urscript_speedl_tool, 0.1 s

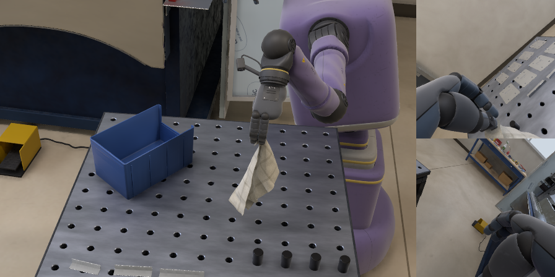R 124 766 1779, 0 100 0, -98 0 18, 83, tips 17 -11 104, 26 92 107, 7 92 107. L 124 742 989, -4 99 -11, 16 11 98, 0, tips 18 -35 107, 26 -45 108, 7 -45 108. Camera 1815, 1 60 80, 100 -2 0

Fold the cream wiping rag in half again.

speedl(in_tool([0.000, 0.000, 0.000, 0.00, 0.00, 0.00]), a=5) # right
rq_move(0) # right
set_thumb([0.000, 0.000, 0.000]) # right
set_index([0.000, 0.000, 0.000]) # right
set_middle([0.000, 0.000, 0.000]) # right
speedl(in_tool([-0.129, 0.014, 0.003, -0.06, -0.03, 0.08]), a=5) # left
rq_move(255) # left
set_thumb([0.000, 0.000, 0.000]) # left
set_index([0.000, 0.000, 0.000]) # left
set_middle([0.000, 0.000, 0.000]) # left
